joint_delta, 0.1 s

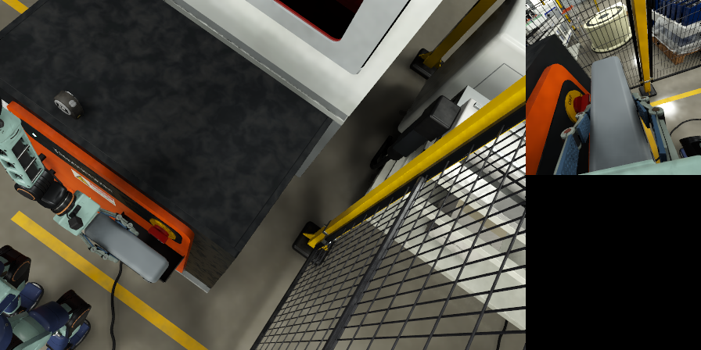R joints -14 47 -10 139 -94 47 17, 337 -202 878, 9 -80 -59, -99 -1 -12, 74. Torso joints 399. Camera 188 -460 2194, 39 4 -92, 55 -81 20

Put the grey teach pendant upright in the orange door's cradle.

R502596508446475504561483
